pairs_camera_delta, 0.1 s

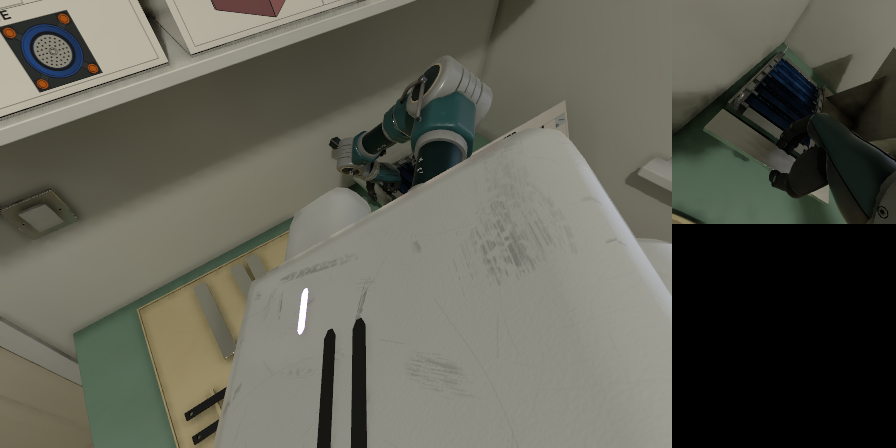R 130 -87 1018, 7 65 75, 82 -47 32, 29, tips 15 24 125, 24 69 125, 7 69 126, -10 42 56, -22 42 51. Base. Camera 1649, -7 -65 -76

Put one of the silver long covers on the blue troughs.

position x=+32 y=-22 z=+16 rotation rx=+0.2 ry=+0.1 rz=-0.1 grip=-15 thumb thumb_x=+1 thumb_y=+14 thumb_z=-3 index index_x=-1 index_y=-7 index_z=-1 middle middle_x=+0 middle_y=-8 middle_z=-2 ring ring_x=+0 ring_y=+0 ring_z=+0 little little_x=+0 little_y=+0 little_z=+0 | base forward=+0 left=+0 turn_left=+0.0
